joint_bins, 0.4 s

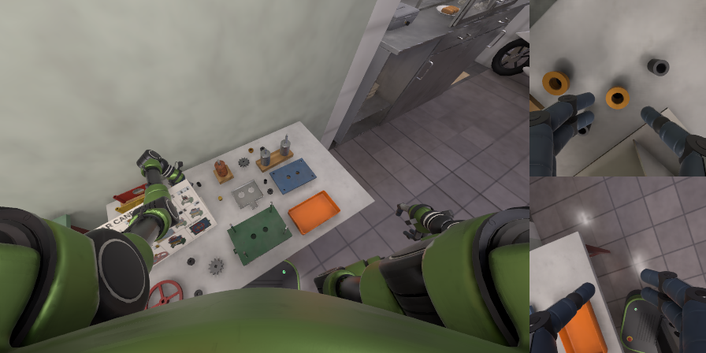R joints 69 -8 133 45 -101 109, 286 -520 266, 15 -21 -97, -96 -27 -9, 52, tips 0 -35 145, 12 34 146, -12 34 146. L joints 31 30 49 29 -107 48, 541 436 60, 0 0 -100, -21 -98 0, 52, tips 0 35 145, 12 -34 146, -12 -34 146. Torso joints 685. Base. Head 0 60. Camera 100 0 934, 50 0 -87, 0 -100 0

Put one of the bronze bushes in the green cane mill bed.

128 128 128 128 128 128 106 128 128 128 128 128 128 128 128 128 128 138 95 126 148 117 107 128 128 128 128 128 128 128 128 128 128 128 128 128 128 128
